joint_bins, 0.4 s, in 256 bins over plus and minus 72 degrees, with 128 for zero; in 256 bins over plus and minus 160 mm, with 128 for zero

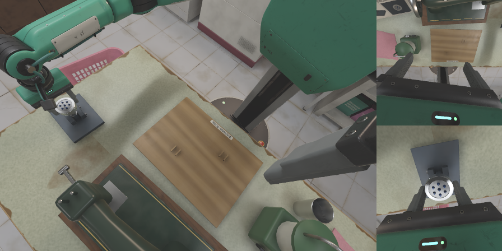R joints 75 30 -67 51 -110 93 101, 779 -340 98, 0 -2 -100, 99 13 0, 58. L joints 126 30 -96 75 118 -110 49, 609 186 508, 0 0 -100, 0 -100 0, 110. Torso joints 618. Camera 692 87 637, -33 -24 -91, -78 61 12

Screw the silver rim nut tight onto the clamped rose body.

128 128 128 129 128 128 134 111 128 128 128 128 128 128 128 255 128
